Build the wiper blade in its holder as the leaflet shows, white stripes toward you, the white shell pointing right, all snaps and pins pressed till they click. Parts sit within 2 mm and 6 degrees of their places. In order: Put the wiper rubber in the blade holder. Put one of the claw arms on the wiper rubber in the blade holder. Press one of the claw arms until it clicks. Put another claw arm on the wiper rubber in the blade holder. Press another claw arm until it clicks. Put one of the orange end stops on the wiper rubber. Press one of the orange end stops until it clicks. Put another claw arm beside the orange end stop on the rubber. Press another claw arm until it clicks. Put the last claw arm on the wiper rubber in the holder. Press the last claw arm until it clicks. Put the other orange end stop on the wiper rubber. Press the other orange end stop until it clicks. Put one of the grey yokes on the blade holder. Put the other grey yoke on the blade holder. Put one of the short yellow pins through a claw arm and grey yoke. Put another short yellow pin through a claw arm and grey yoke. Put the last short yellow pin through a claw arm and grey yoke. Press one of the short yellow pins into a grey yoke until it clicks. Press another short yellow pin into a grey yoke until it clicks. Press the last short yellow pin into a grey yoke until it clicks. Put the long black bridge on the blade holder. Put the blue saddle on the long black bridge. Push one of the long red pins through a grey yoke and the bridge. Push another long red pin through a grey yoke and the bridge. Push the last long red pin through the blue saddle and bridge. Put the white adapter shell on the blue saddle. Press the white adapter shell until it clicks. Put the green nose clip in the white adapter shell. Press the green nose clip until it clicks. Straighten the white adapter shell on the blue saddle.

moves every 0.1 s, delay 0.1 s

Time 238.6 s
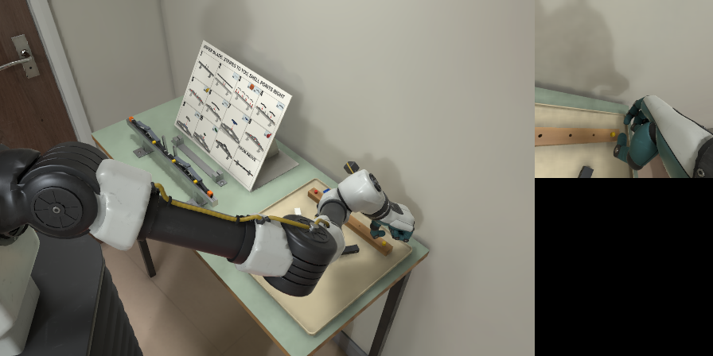C544 R573718426500600500598500521008t518530606i518563607m507544574r491540566l479539559e509640354

R498518500500501499500
R499512500
R498508500
R498503499
hold
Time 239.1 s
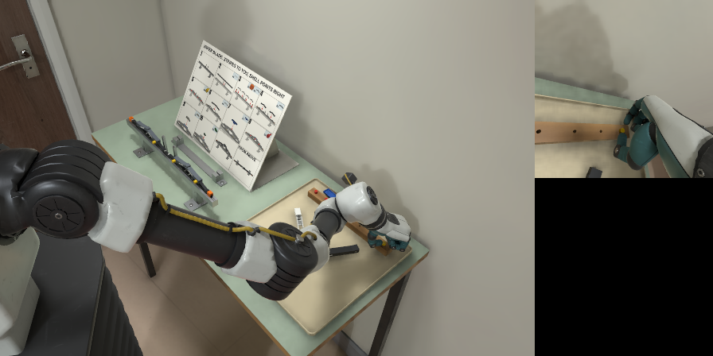C544 R573726426500600500598500521008t518530606i518563607m507544574r491540566l479539559e503649358

hold
hold
Rt500505500i500496500
hold
Ri501496500
Ri501496500
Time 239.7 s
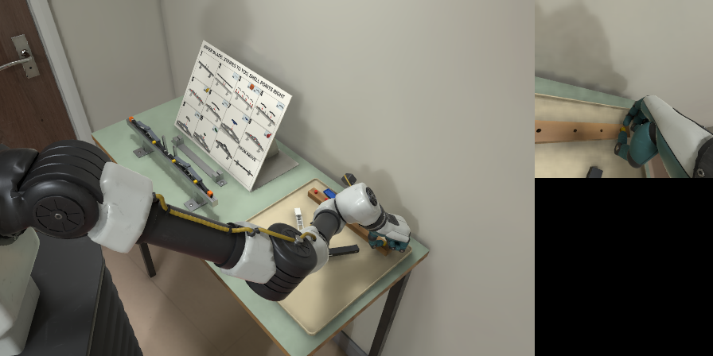C544 R573726426501600500598499521003t518534606i518560607m507544574r491540566l479539559e503650358

Rt500496500i501496500
Rt500496500i500496500
R499498500i500496500
Ri500496500
Rt500501500i500499500
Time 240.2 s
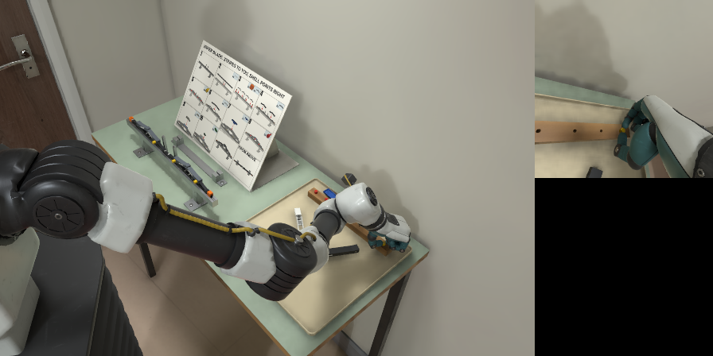C544 R573726426501600500598499521003t518531606i519554608m507544574r491540566l479539559e503650358

Rt500504499i500498499m500500499r500500499l500501499
Rt501505498i501497498m500500497r500500497l500500497
Rl501500497
Rt500504499i501495498m500500497r500500497l501500497
Rm500500497r499500497l501501497
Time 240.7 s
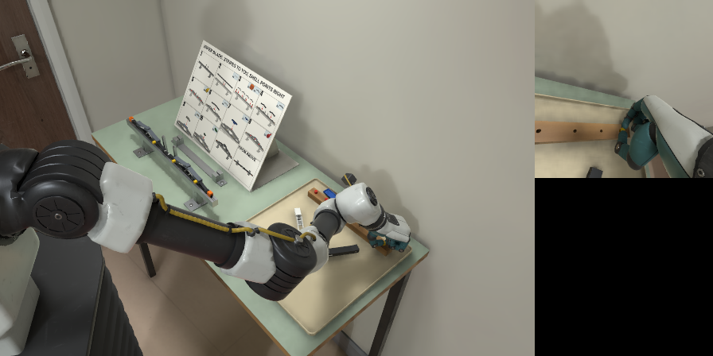C544 R573726426501600500598499521000t518535606i519554608m507544571r491540563l479539557e502650358

Ri501494497m500500497
Rm500500497r500500497l500500498
Rl501499500
Rl501499500
hold
hold
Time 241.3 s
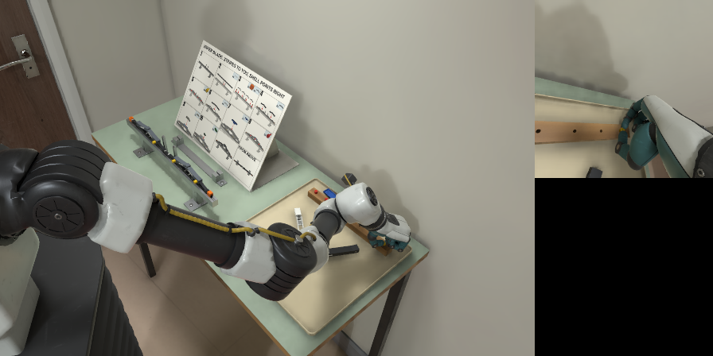C544 R573726426501600500598499521000t518534606i520554608m507544567r491540559l480539554e503650358

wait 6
R498497500
R498494500
R499489500
R498484500499499500500
R495478501498496499500
R489476504495492497500
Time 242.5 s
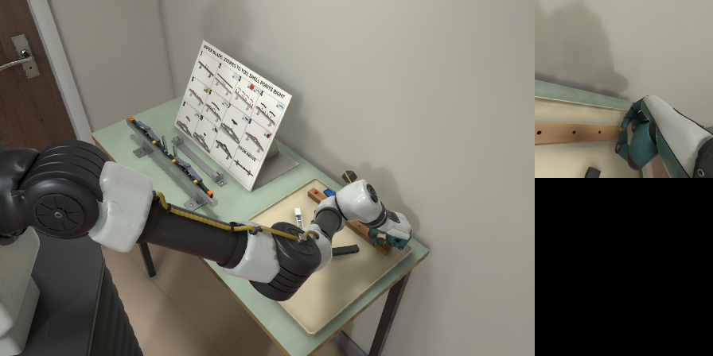C544 R573723426501600500598499521000t517534606i520554608m507544567r491540559l480539554e505647357

R477475509491485494500
R465476514487478492500
R455476517484474490500
R452478518483473489500
R450480519483472489500
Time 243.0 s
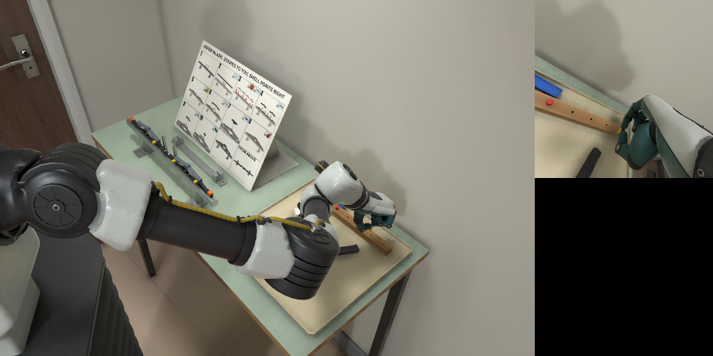C544 R562713430513598486588495547000t517534606i520553608m507544567r491540559l480539554e510638352

R453483518483472490500
R456485516483472490500
R459487513483472490500
R464489511484473490500
R471492508485475490500
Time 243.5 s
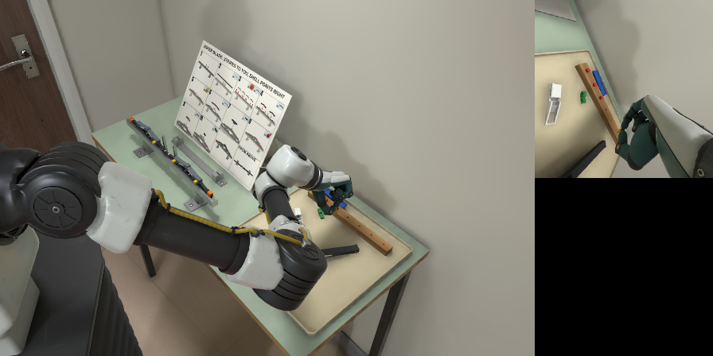C544 R541705438541587472556501583000t517534606i520553608m507544567r491540559l480539554e505647351

R479495506488481492500
R488497502492487495500
R495498501496493498500
R498499500
hold
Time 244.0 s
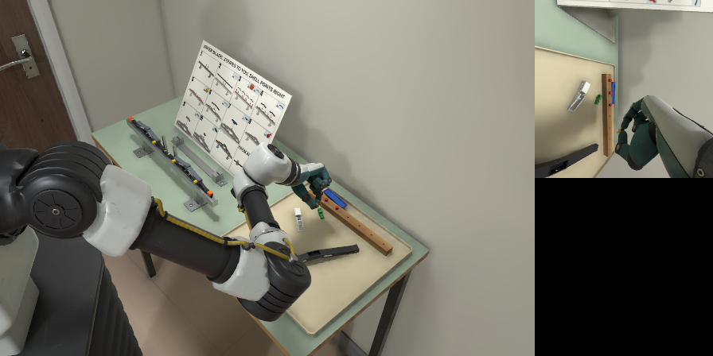C544 R532702440559576472531511595000t517534606i520553608m507544567r491540559l480539554e500653351

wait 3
R499499500
hold
R499500501
R499499501
hold
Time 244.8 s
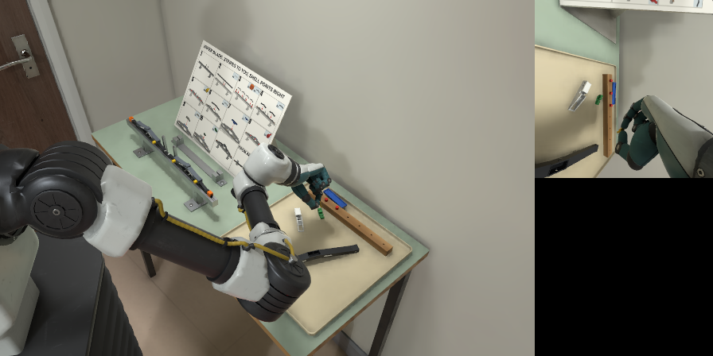C544 R532703441559576472530512595000t517534606i520553608m507544567r491540559l480539554e500654351

hold
B501501504
B504505516
B508511532
R497498502 B512517548
B515521560
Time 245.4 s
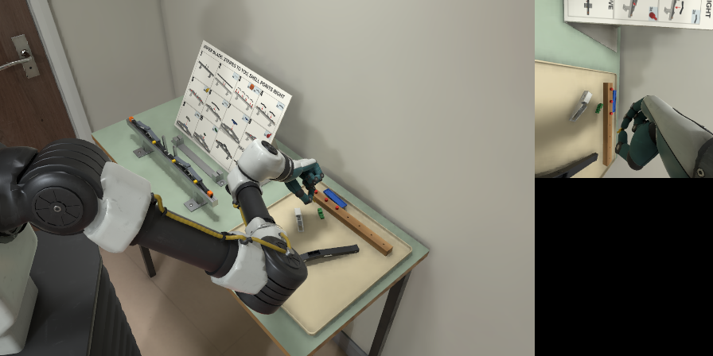C544 R526703447560576475526511596000t517534606i520553608m507544567r491540559l480539554e497654358

B517523567
B517524570
B516523567
B514520558
B511516546
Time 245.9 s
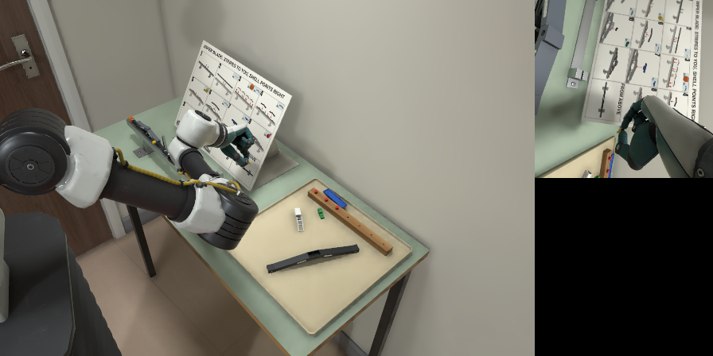C544 R483702483564576489503512599000t517534606i520553608m507544567r491540559l480539554e477654388

B507510530
B503504514
hold
hold
hold
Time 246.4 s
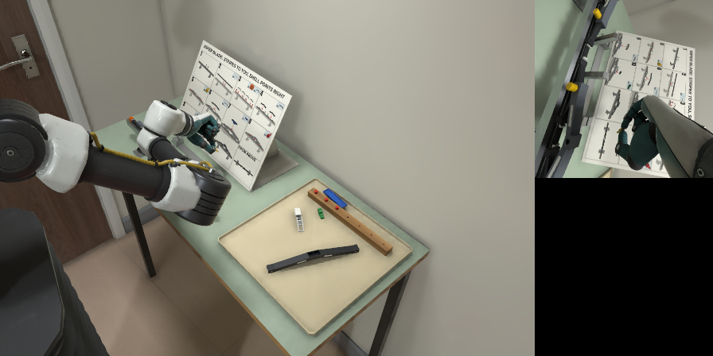C544 R464703494565576496493512599000t517534606i520553608m507544567r491540559l480539554e467654399

hold
hold
hold
hold
hold
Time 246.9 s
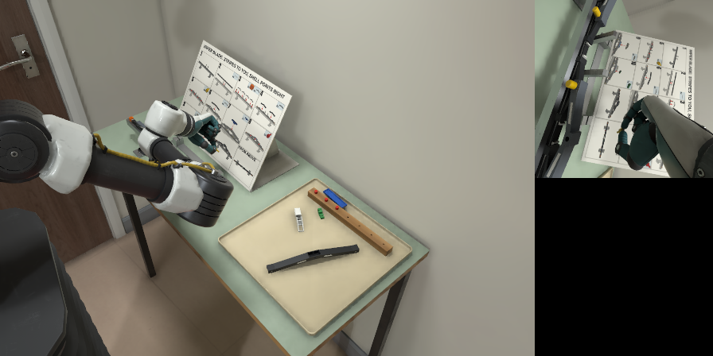C544 R464702494565576496493512599000t517534606i520553608m507544567r491540559l480539554e467654399

hold
hold
R495496500499498498500
R488494501499494495500
R475490504497489490500
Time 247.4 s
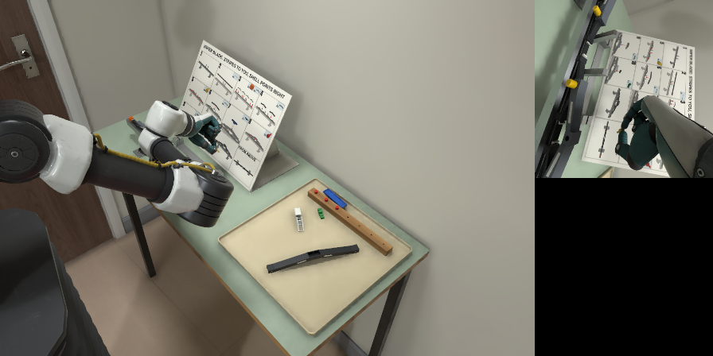C544 R464702494565575496492512599000t517534606i520553608m507544567r491540559l480539554e467654399

R462486507496485485500
R449484511495482483500
R440485513495480482500
R435489515495479481500
R434494517495479480500
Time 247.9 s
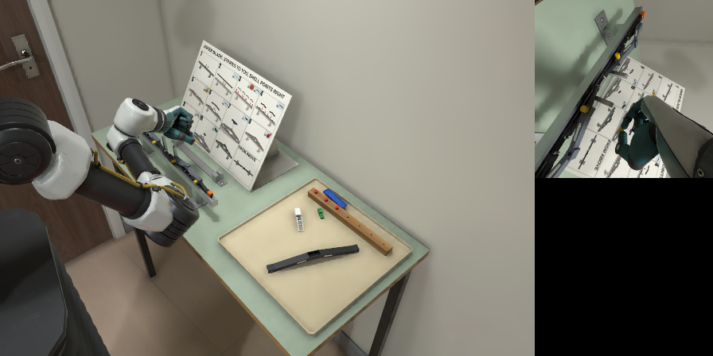C544 R446696498580559510472522593000t517534607i520553608m507544567r491540559l480539554e445671400

R433499519495479480500
R434504520496479480500
R435511521496478480500
R439516522496478479500
R448521524497479480500
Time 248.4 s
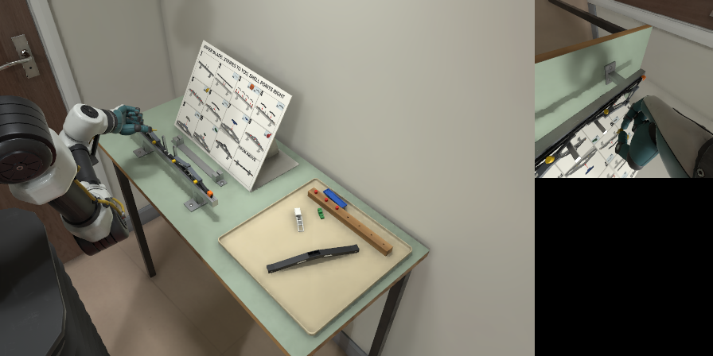C544 R414696509588532536453542577000t517534607i520553608m507544567r491540559l480539554e409679402

R457524525497481481500
R472524525497483484500
R485520524497486487500
R497514518498491492500
R504507512499495496500
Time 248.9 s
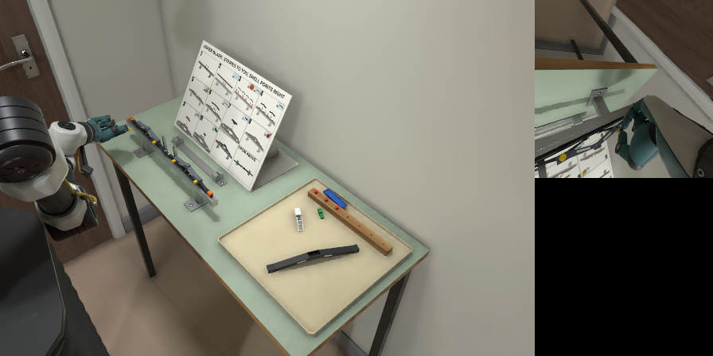C544 R395706523579509560448562559000t517534607i520553608m507544567r491540559l480539554e396675408

R505502505
hold
hold
hold
hold
hold
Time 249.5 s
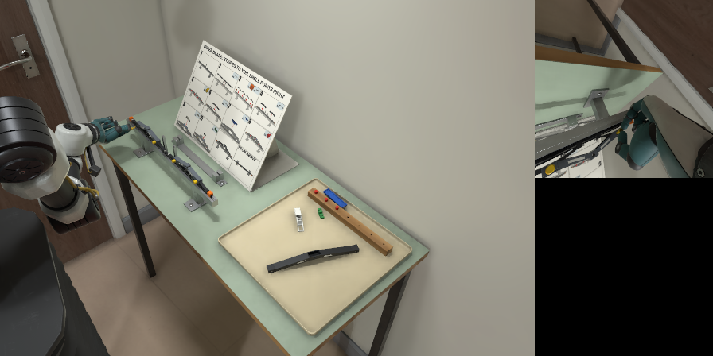C544 R396708526577507564448564556000t517534607i520553608m507544567r491540559l480539554e396674411

hold
R501498498
hold
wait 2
R500497500499501501500
R500496501498502503500
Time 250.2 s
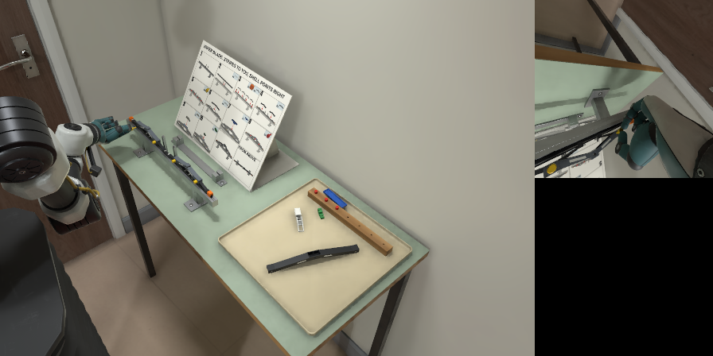C544 R396708526577508563448564556000t517534607i520553608m507544567r491540559l480539554e397674411

R499496503497502503500
R499497503497502503500
R500498502
R501498501
hold
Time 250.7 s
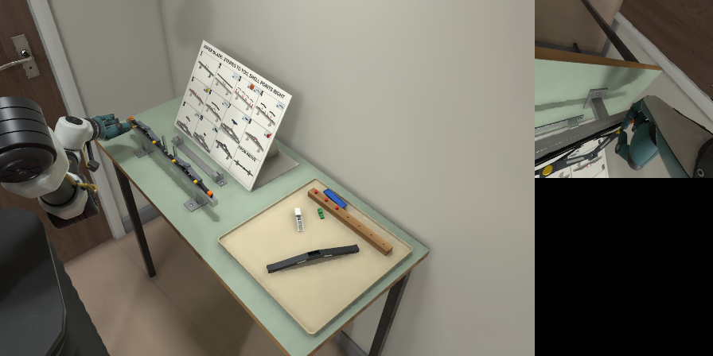C544 R396708527578513561447564555000t517534607i520553608m507544567r491540559l480539554e395673413

R500497500
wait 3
R499498499500500501500
R499498499500501501500
R499497500499501501500
R499497500499501501500
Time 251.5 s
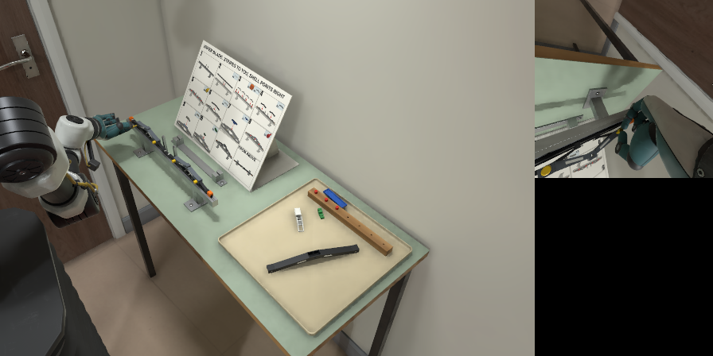C544 R396707528578514561446564555000t517534607i520553608m507544567r491540559l480539554e395672414

hold
hold
hold
R500499499501501498500
R500500500503502496500
R500500501
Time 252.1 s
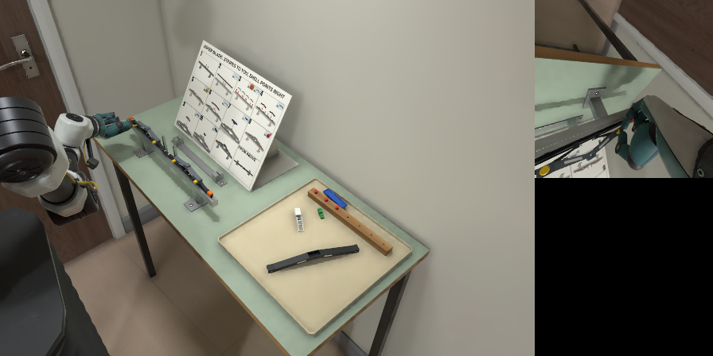C544 R396707528579514559447564555000t517534607i520553608m507544567r491540559l480539554e395672415

hold
R500497501
R501498500
R502498501
R503499502
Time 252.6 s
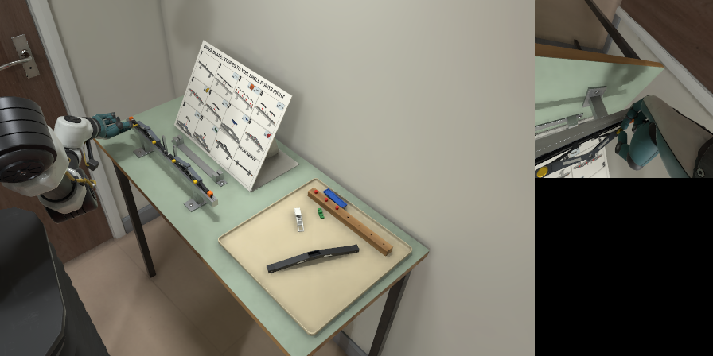C544 R396707529580511559449564557000t517534607i520553608m507544567r491540559l480539554e394671416

R504499503
R504499502500501500500
R502498501
hold
hold
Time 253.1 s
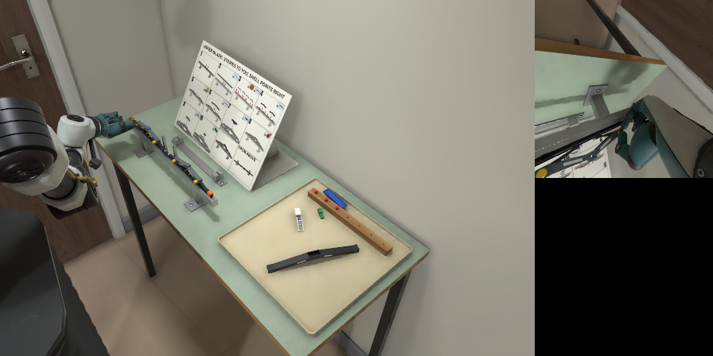C544 R398708531581511558450564558000t517534607i520553608m507544567r491540559l480539554e395670418

R500498499
hold
Rt500502499i500498499
R501498500t500500499i500500501
R501499500t500498500i500502500
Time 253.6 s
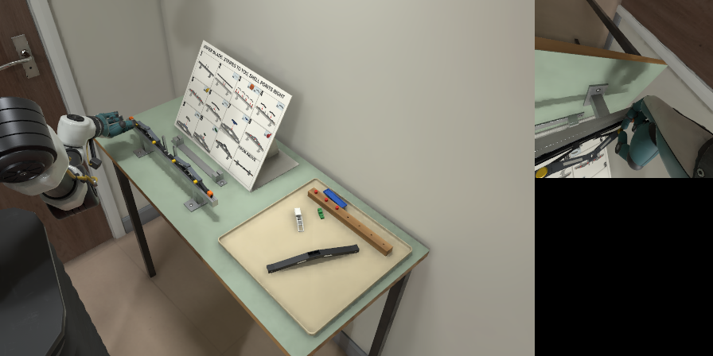C544 R398708531581511558450564558000t517534607i520553608m507544567r491540559l480539554e395670418

R501499500t500495502i500505500
R499499498t500493502i499510500m500500502r500500502l500500501
R495497495t500494501m500500504r500500503l500499502
R490496491500502502500t500500499m500500505r500500504l499501504
R487494489502506507500t500504498m500500505r499501503l500501503
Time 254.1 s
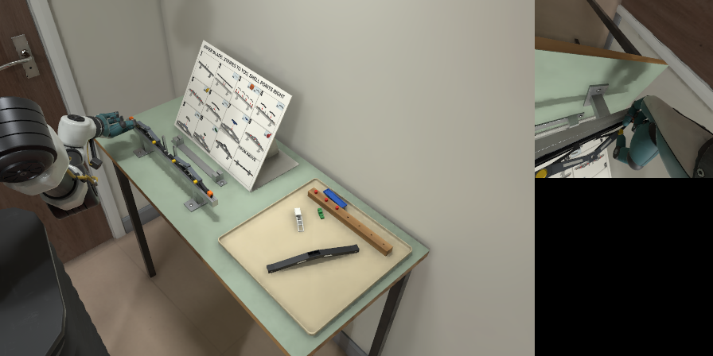C544 R398708531581511558450564558011t517527608i519562608m507544569r491540561l479538555e395670418

R487492490504511513500i499500500r499501503l500500503
R490490493506517518500r500500502l500500502
R494488496507521522500r500500502
R497487498508523524500
R499487500509523524500r500500501
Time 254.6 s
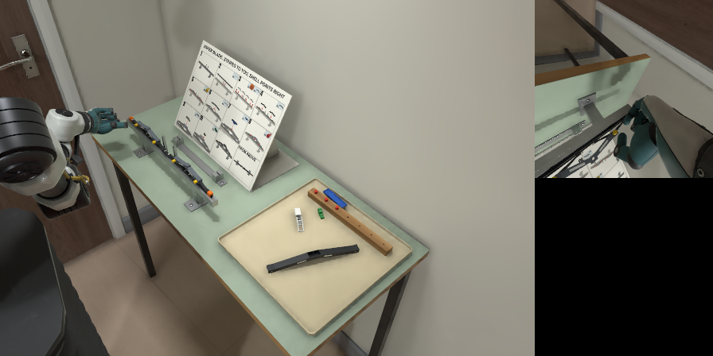C544 R393705527587527542450548572007t517531606i518563608m507544574r490540565l478539559e390669418

R501487501509523524500
R502487501509523524500
R503487501509524523500
R504487502509524523500
R505488502509524522500
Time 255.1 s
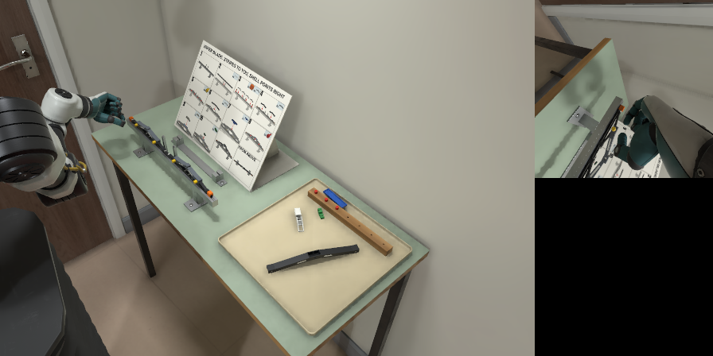C544 R394701526580558514470519594007t517531606i518563608m507544574r490540566l478539559e389665423

R506488502510524522500
R506488502510525522500
R506489502510525521500
R507489502509526521500
R507491501509526520500
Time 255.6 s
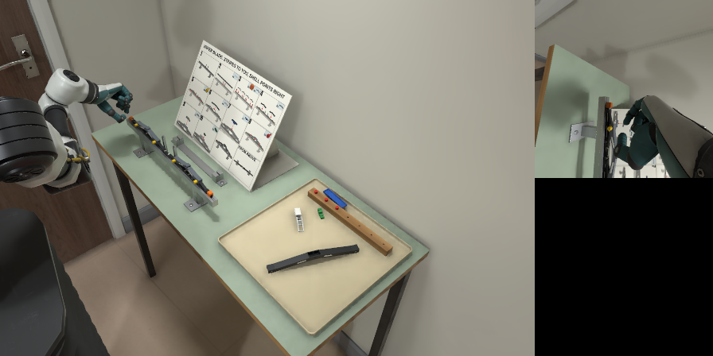C544 R396698527556583497508498600007t517531606i518563608m507544574r490540566l478539559e390661428

R507492501509526520500
R507493501509526520500
R508494501509527520500
R508497501508527518500
R507501501508526517500
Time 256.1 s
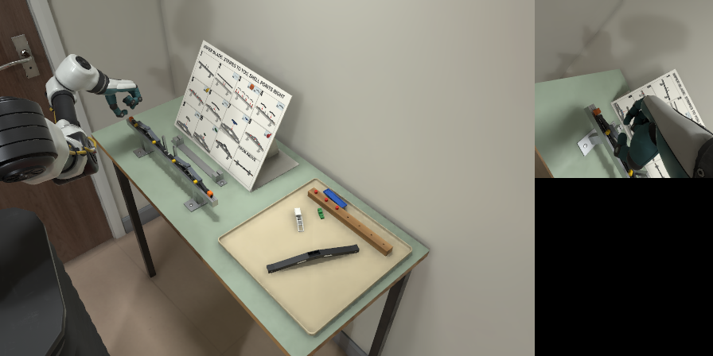C544 R398696528521598494552494585007t517531606i518563608m507544574r490540566l478539559e394658432

R505503500506521514500
R503504499504515509500
R501502499502508505500
hold
R500498498
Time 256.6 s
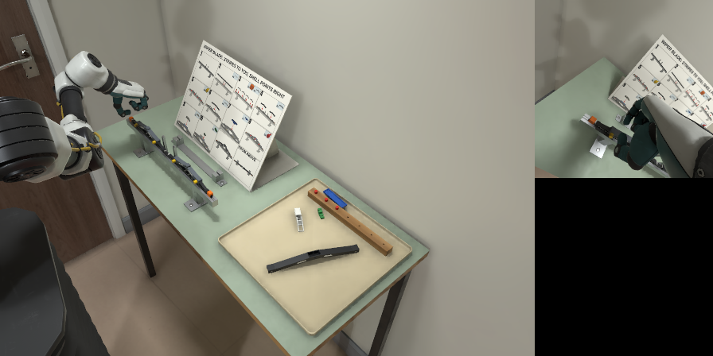C544 R400698529500600499576500565007t517531606i518563608m507544574r490540566l478539559e396657434

R500498498
hold
hold
Rt501497505i499504506
Rt500486514i497517515
Rt501470517i497532515
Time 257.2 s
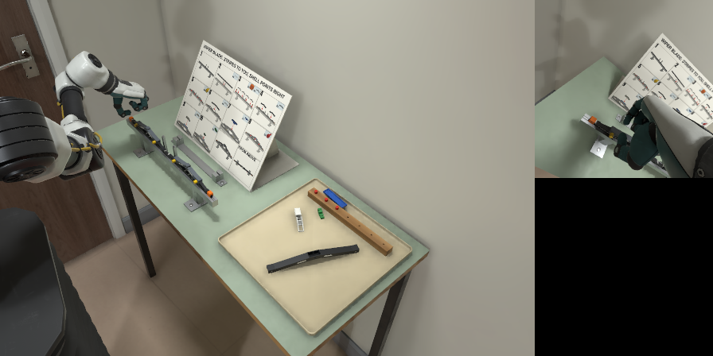C544 R400698529500600500576501565009t518530608i517564610m507544574r490540566l478539559e396657434

Rt499466511i499535507
Rt499473503
Rt497487499i501510498
Rt498494499
Ri500501500
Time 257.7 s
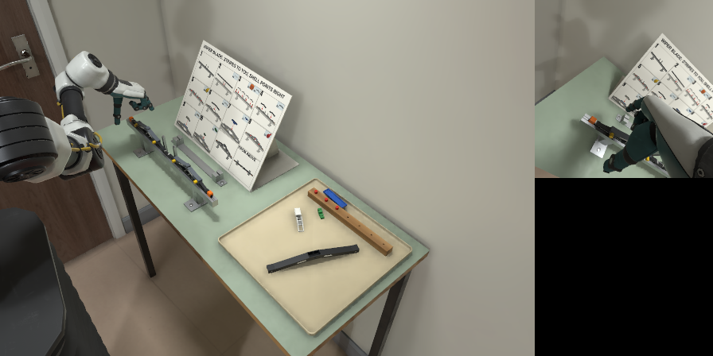C544 R400698529500600500576501565069t516490624i515604624m507544574r490540566l478539559e396657434

hold
hold
hold
R499500499t500510502i500495502
R499503499501501500500t500516501i500489501
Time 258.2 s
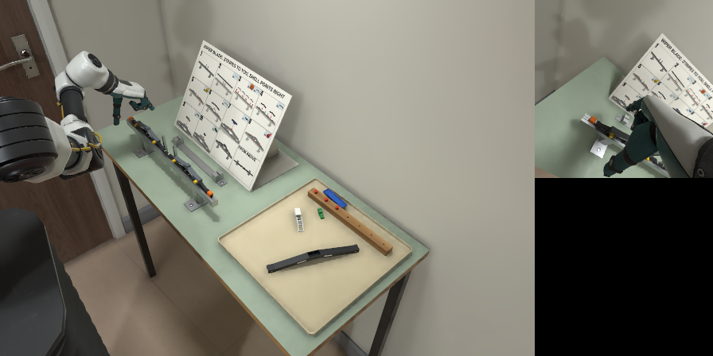C544 R400698529500600500576501565072t515488623i515606624m507544574r490540566l478539559e396657434

R499507499t500514501i500489501
R500512498501501499500t500510500i500488500
R500514498t500512500i500488500
R500514498t500512500i500488500
R500511499t500511500i500488500
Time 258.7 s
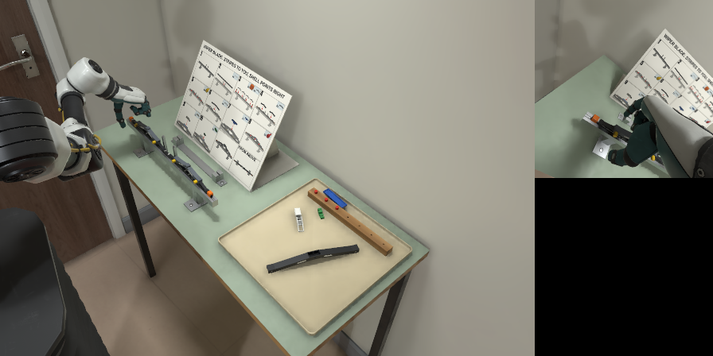C544 R400703529500600501577499564043t515508625i515587625m507544574r490540566l478539559e396657433

R499507499t500503500i500495500
R499502499t501518497i502481497m500500498r500500498l501500498
Rt500502500i500497500m499500501r499500500l501500500
Rt500507499i500491499m499500500r499500500
Rt499494501i499506501m500500501r500500501l500500501
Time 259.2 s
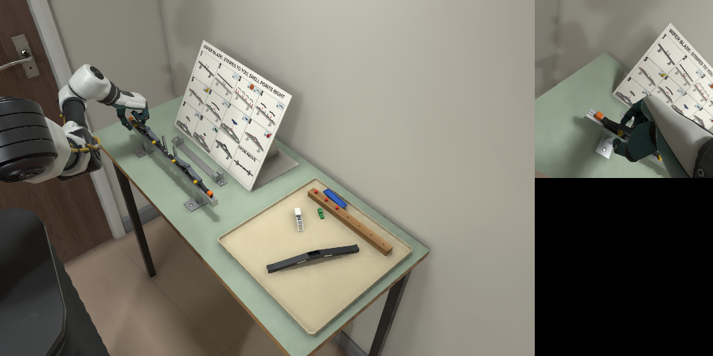C544 R399707530500600501577499564015t516526624i516568624m506544573r490540565l479539558e395657433

hold
hold
Rt500506500i500496500
R501498498i500496500
Ri500496500
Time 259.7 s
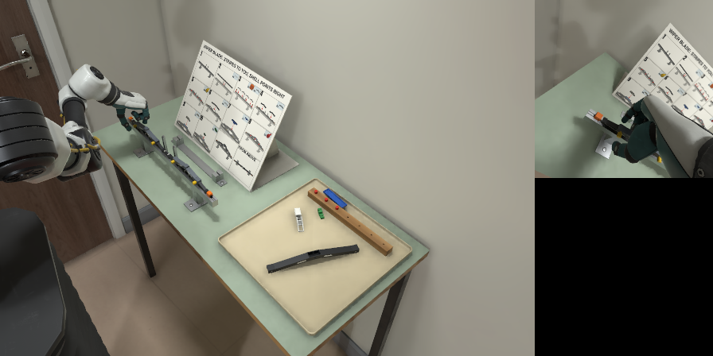C544 R400707529500600501577499564022t515521625i515573625m506544574r490540566l479539559e395657433

Rt500505500i500496500
Rt500504500i500496500
Rt500504500i500496500
R499498498t500504500i500496500
Rt500500499i499500500
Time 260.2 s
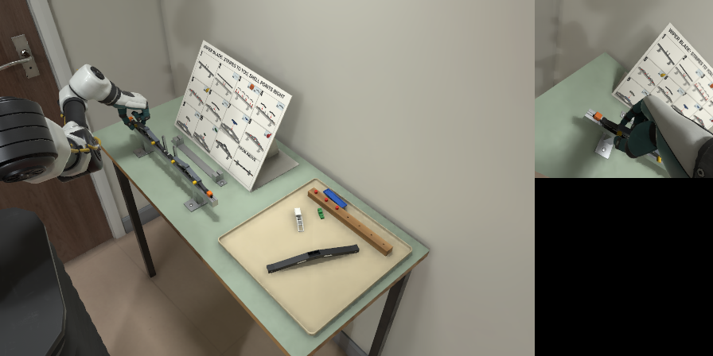C544 R400707529500600501577499564010t515530625i516566625m506544574r490540566l479539559e396658433

Rt500506498i500495498r500500499
R501498500t501514496i502487496m500500497r500500497l500500498
Rt502521493i503480493l501500497
R500498499t502521493i503479493m500500497r500500497
Rm500500497r500500497l501501497
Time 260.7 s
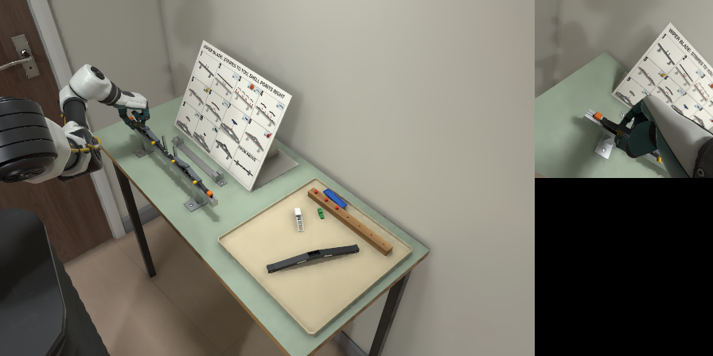C544 R400707530500600501577499564006t515533624i515564625m507544572r490540564l479539558e396657433

Rt502521493m500500497r500500497
Rt502521492m500500497r500500497l500500498
Rm500500497r500501497l500500498
hold
Rt501510497i502489497m500500499r500500499
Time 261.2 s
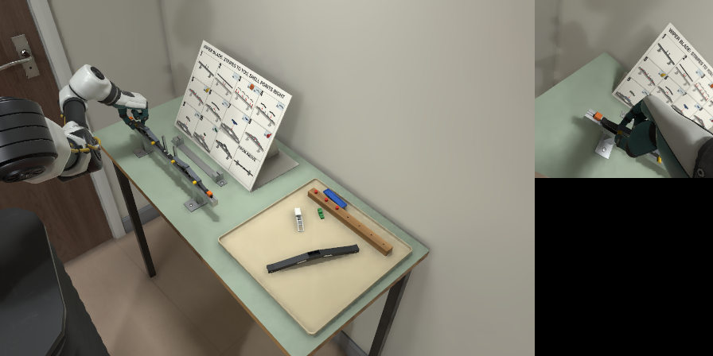C544 R400707529500600501577499564006t515533624i515564625m507544567r490540559l479540554e396657433

Rt500499500i500499500m500500502r500499502l500500501
Rt500497500i500502500m500500502
Rt500496500i500504500r500500501
Rt500489500i500510500m500500502r500500502l500500502
Rt500489500m500499503l501499503
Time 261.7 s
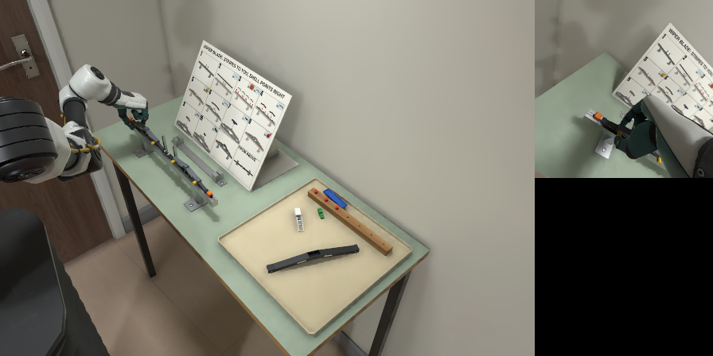C544 R400707529500600501577499564011t515530624i515566625m507544568r490540560l478540554e396657433

Ri500505500m500499504r500500502l501499504
Rt500497500m499500504r500500502
Rr500500502l500500502
R499496498r500500502
R499492498m500500501r500500502l500500501
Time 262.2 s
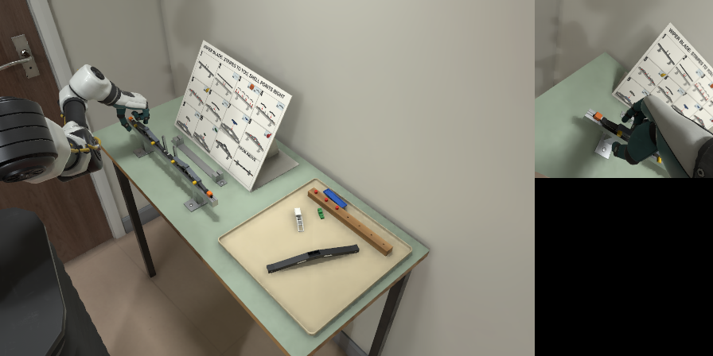C544 R400707529500600501577499564025t515519624i515575625m506543573r490540563l479539558e396657433

R499486499
R504482495r500500501
R510480487
R520485474499500500500
R529490462
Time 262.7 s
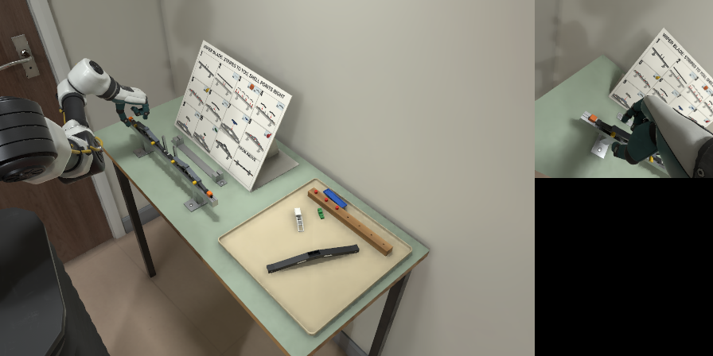C544 R401701528500600501577499564025t515519624i515575625m506543574r490540565l479539559e398659432

R535497457
R534502458
R526508467
R515515480
R505517492
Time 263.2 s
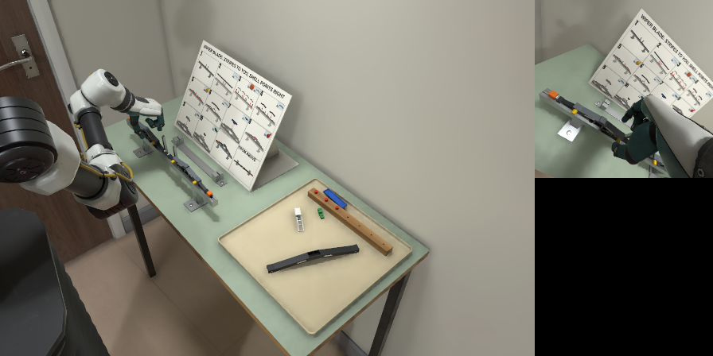C544 R416701510500600501577500564025t515519624i515575625m506543574r490540565l479539559e416671417

R500513498
R499507499
hold
hold
hold
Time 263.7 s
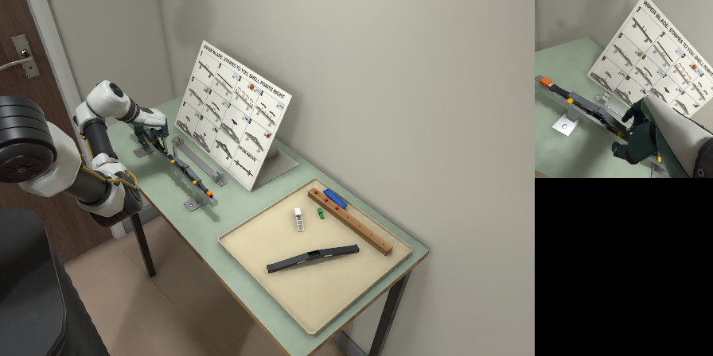C544 R417707508500600500577500564025t515519624i515575625m506543574r490540565l479539559e418673415

R499499499t500504500i500496500
R499500499
Rt500504500i500495500
R500499499t500504500i500495500
hold
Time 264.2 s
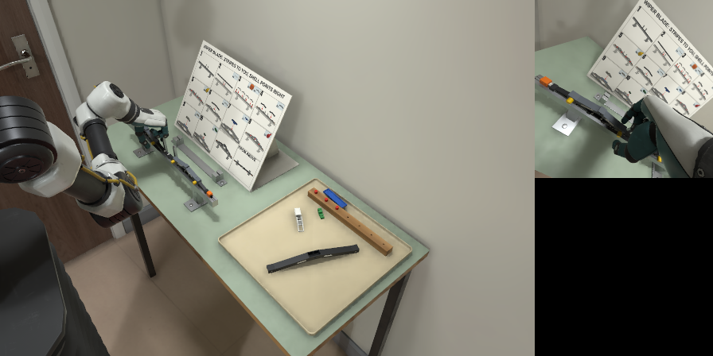C544 R417707508500600500577500564019t515523624i515571625m506543574r490540565l479539559e418673415

Rt500503500i500495500
R499498499t500503500i500495500
R498498498t500503500i500495500
R499498499t500504500i500495500
R501498500t500504500i499500500
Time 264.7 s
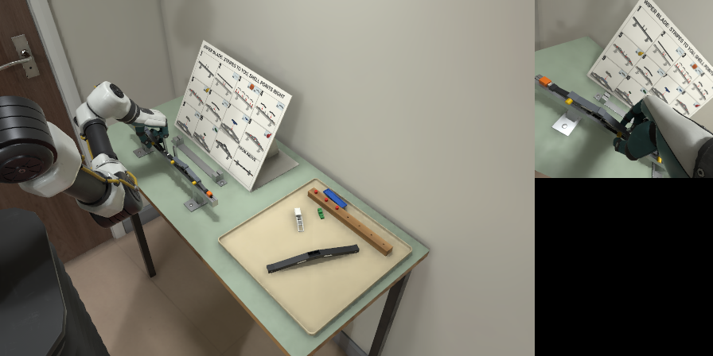C544 R417707508500600500577500564012t515527624i516564626m506543574r490540565l479539559e417673415

Rt500501500i500497499
R500499499t501508498i502490497m500500499r500501499l500500499
Rt501516495i503481494m500500497r500500497l500500497
Rt502522492i504478491l501500497
Ri503479492m500500497r500500497l501501497
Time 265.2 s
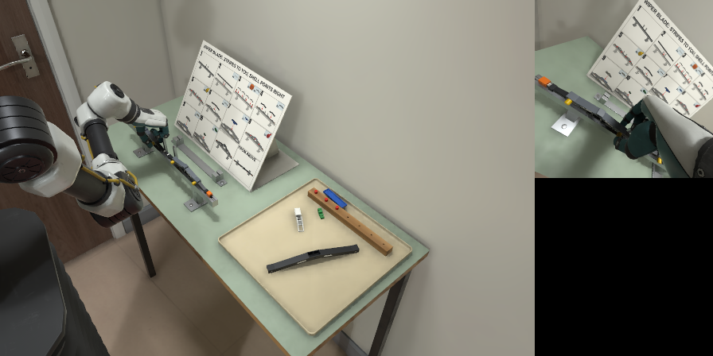C544 R418707508500600500577500564008t515529624i516561625m506543573r491540564l479539558e418673415

Rt502522493i503479492m500500497r500500497l501501497
R499497499t502521493m500500497
Rm500500497r499500497l500500498
Rm500500497l500500498
R499498499m500500497r500501497
